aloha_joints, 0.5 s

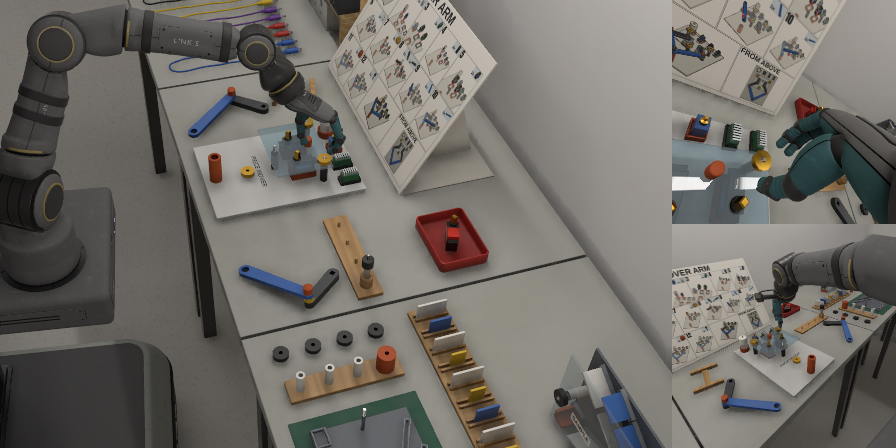R joints -65 29 -68 89 11 45 28, 562 67 96, 1 1 -100, 90 -43 1, 38, tips 13 14 105, 18 64 105, 3 64 105. Torso joints 345. Camera 353 -1159 1134, 14 69 -71, 99 -16 4
[-1.129, 0.509, -1.178, 1.561, 0.186, 0.788, 0.497, 0.47, 0.013, 0.014, 0.105, 0.018, 0.064, 0.105, 0.003, 0.064, 0.105, 0.345]

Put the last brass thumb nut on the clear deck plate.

[-1.105, 0.239, -1.064, 1.726, 0.195, 0.649, 0.046, 0.47, 0.013, 0.014, 0.105, 0.017, 0.065, 0.105, 0.003, 0.064, 0.105, 0.345]
